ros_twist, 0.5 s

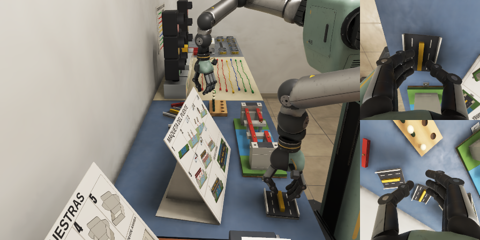R 519 -276 154, 0 0 -100, -74 67 1, 25, tips 0 -22 145, 23 20 146, 0 20 146, -23 20 146. L 347 375 60, 0 0 -100, 98 -19 0, 24, tips 0 22 145, 23 -20 146, 0 -20 147, -23 -20 146. Base. Camera 651 1081 636, -1 -90 -43, -100 3 -3

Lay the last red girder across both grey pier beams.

right_twist: {linear: {x: 0.083, y: -0.141, z: -0.033}, angular: {x: -0.01, y: -0.01, z: -0.40}}
right_gripper: {position: 0.025}
right_thumb: {thumb_x: 0.000, thumb_y: 0.000, thumb_z: 0.000}
right_index: {index_x: 0.000, index_y: 0.000, index_z: 0.000}
right_middle: {middle_x: 0.000, middle_y: 0.000, middle_z: 0.000}
right_ring: {ring_x: 0.000, ring_y: 0.000, ring_z: 0.000}
left_twist: {linear: {x: 0.000, y: 0.000, z: 0.000}, angular: {x: 0.00, y: 0.00, z: 0.00}}
left_gripper: {position: 0.024}
left_thumb: {thumb_x: 0.000, thumb_y: 0.000, thumb_z: 0.000}
left_index: {index_x: 0.000, index_y: 0.000, index_z: 0.000}
left_middle: {middle_x: 0.000, middle_y: 0.000, middle_z: 0.000}
left_ring: {ring_x: 0.000, ring_y: 0.000, ring_z: 0.000}
cmd_vel: {linear: {x: 0.000, y: 0.000}, angular: {z: 0.000}}
